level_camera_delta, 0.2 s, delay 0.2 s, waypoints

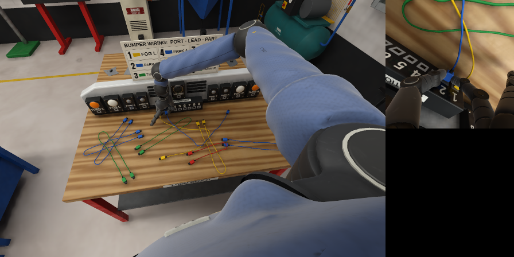R -176 842 770, -4 97 23, -75 12 -65, 66, tips 0 -19 177, 15 126 155, -15 13 179. Base. Head -30 53. Camera 1749, 0 80 60, 100 0 0

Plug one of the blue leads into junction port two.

R508501484500501500496t500506501i500500500m500504499 B500500500
